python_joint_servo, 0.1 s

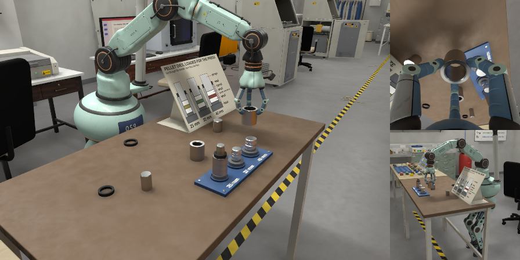R joints -11 41 65 -1 66 67, 601 122 142, 0 1 -100, 57 -82 -1, 51, tips 0 -32 146, 30 17 146, -30 16 146. Torso joints 282. Base. Camera 1091 -843 511, -56 73 -39, 79 61 0
arm.servo_j([-0.195, 0.717, 1.142, -0.016, 1.157, 1.161])
arm.gripper.move(0.051)
arm.move_thumb(0.000, -0.032, 0.146)
arm.move_index(0.030, 0.017, 0.146)
arm.move_middle(-0.030, 0.016, 0.146)
torso.move(0.282)
base.move(0.000, 0.000, 0.000)

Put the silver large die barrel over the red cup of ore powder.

arm.servo_j([-0.118, 0.759, 1.044, -0.011, 1.211, 1.082])
arm.gripper.move(0.036)
arm.move_thumb(0.000, -0.009, 0.137)
arm.move_index(0.000, 0.000, 0.132)
arm.move_middle(0.000, 0.000, 0.131)
